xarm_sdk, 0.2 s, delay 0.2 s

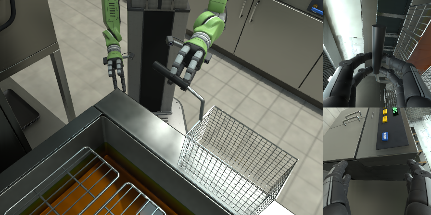R 170 -187 790, 97 9 -24, 25 -13 96, 126, tips 18 -74 147, 18 74 147, -18 74 147, -18 -74 147. L 536 -23 1180, 87 -49 -2, -5 -6 -100, 14, tips 19 14 146, 18 -16 146, -18 -16 146, -18 13 146. Camera 1035 -165 1694, -62 13 -78, 10 99 9
right.set_servo_cartesian([169.5, -187.2, 790.0, 103.9, -8.7, 93.1])
right.set_gripper_position(850)
right.move_thumb(18.4, -73.8, 146.7)
right.move_index(18.4, 73.6, 146.7)
right.move_middle(-18.4, 73.6, 146.7)
right.move_ring(-18.4, -73.6, 146.7)
left.set_servo_cartesian([535.7, -23.1, 1180.3, -90.9, -4.2, -119.4])
left.set_gripper_position(93)
left.move_thumb(18.6, 14.1, 146.2)
left.move_index(18.4, -15.6, 145.9)
left.move_middle(-18.4, -16.2, 145.7)
left.move_ring(-18.4, 12.8, 145.6)

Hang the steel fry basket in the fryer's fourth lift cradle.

right.set_servo_cartesian([169.3, -187.1, 790.1, 103.8, -8.7, 93.1])
left.set_servo_cartesian([536.3, -23.9, 1186.4, -90.9, -3.7, -119.9])
left.set_gripper_position(2)
left.move_thumb(18.4, -15.1, 129.6)
left.move_index(18.4, 25.4, 120.2)
left.move_middle(-18.4, 23.7, 121.3)
left.move_ring(-18.4, -25.1, 120.7)
